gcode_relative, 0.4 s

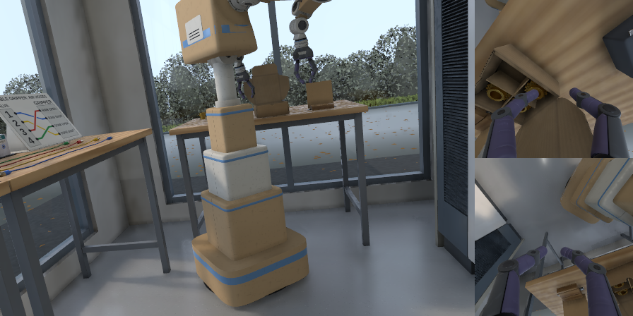R 268 -292 994, 13 7 -99, -43 90 1, 21, tips 0 -19 146, 0 19 147. L 267 246 946, 20 6 -98, -31 95 -1, 50, tips 0 34 146, 0 -33 146. Base. Camera -782 -1536 1004, 45 87 -20, 87 -48 -13

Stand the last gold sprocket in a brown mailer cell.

T1 G91 G1 X0.1 Y1.9 Z0.5 A0.0 B0.0 C0.0 S22.0
T2 G91 G1 X-26.1 Y99.7 Z-0.8 A0.0 B0.0 C0.0 S50.5
